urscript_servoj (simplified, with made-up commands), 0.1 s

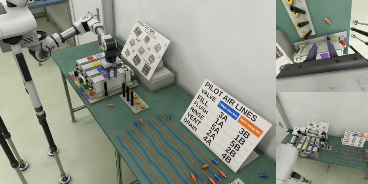R joints -10 105 84 107 74 91 -9, 570 -336 189, 0 0 -100, -100 -1 0, 34. Torso joints 671. Base. Camera 53 -1466 1082, 41 65 -64, 85 -53 1
servoj([-0.1714, 1.8320, 1.4745, 1.8704, 1.2901, 1.5848, -0.1545])
rq_move(177)
set_torso([0.671])
set_base([0.000, 0.000, 0.0000])

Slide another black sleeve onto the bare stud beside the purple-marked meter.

servoj([-0.0267, 1.8130, 1.5338, 1.6560, 1.3276, 1.5862, -0.0766])
